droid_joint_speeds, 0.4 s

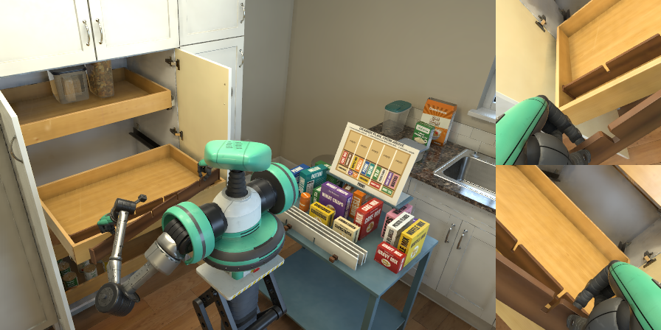R joints 25 45 -15 110 43 -70 13, 535 -262 1072, 17 3 -98, 96 22 17, 0, tips 14 39 123, 16 55 125, 7 45 63, -10 43 56, -22 42 51. L joints 11 50 -8 133 32 -96 45, 416 274 1078, 0 1 -100, -98 -22 -1, 0, tips 15 -39 123, 16 -55 125, 7 -45 62, -10 -43 56, -22 -42 51. Torso joints 379. Base. Camera -833 774 2153, 62 -60 -50, -68 -73 4

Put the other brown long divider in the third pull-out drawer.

[-0.01, 0.01, 0.01, 0.02, 0.00, 0.00, 0.00, 1.00, 0.003, 0.000, 0.000, 0.000, 0.000, 0.000, 0.000, 0.001, -0.003, 0.000, 0.000, 0.000, 0.000, 0.000, 0.000, -0.01, 0.00, 0.01, 0.01, 0.01, -0.01, 0.01, 1.00, 0.000, 0.000, 0.000, 0.000, 0.000, 0.000, 0.000, 0.000, 0.000, 0.000, 0.000, 0.000, 0.000, 0.000, 0.000, 0.000, 0.098, 0.000, 0.003]
